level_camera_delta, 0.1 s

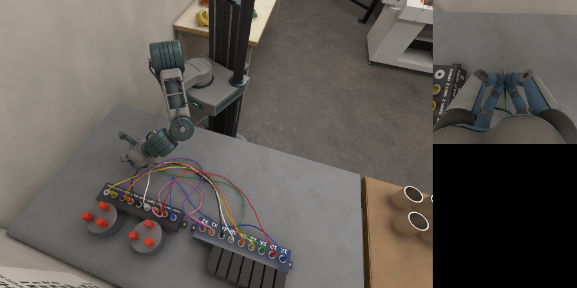R -323 741 427, -64 74 21, 72 47 51, 8, tips 0 -12 157, 13 0 158, 0 15 159, -15 0 159. Base. Camera 806, 2 83 56, 100 -2 0

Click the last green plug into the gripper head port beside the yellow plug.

R499494500498502498492t500501500i500500499m500485492r515500492 B500500500
